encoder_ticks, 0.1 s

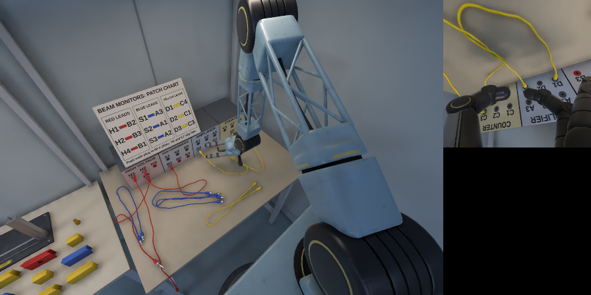R joints 25 63 -3 115 -18 -34 -68, 681 -281 111, 56 -13 -82, 43 89 15, 24, tips 0 -25 158, 30 124 158, 0 23 160, -30 121 160. Torso joints 816. Camera 142 217 952, 51 -42 -75, -64 -77 0
2327,2764,2009,3355,1845,1661,1270,24,0,-25,158,30,124,158,0,23,160,-30,121,160,816

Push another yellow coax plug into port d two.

2251,2747,1973,3416,2064,1683,1317,24,0,-24,158,30,125,157,0,22,160,-30,126,156,816
